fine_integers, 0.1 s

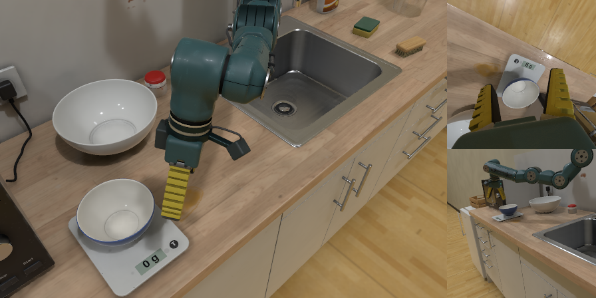R 515 307 178, 24 1 -97, 74 64 19, 91. Base. Camera 718 644 688, -47 -51 -72, -74 67 0
51471,30732,17805,12297,26454,1598,9140,0,0,0

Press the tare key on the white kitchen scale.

50965,30917,19505,12309,26482,1465,9200,8,0,0
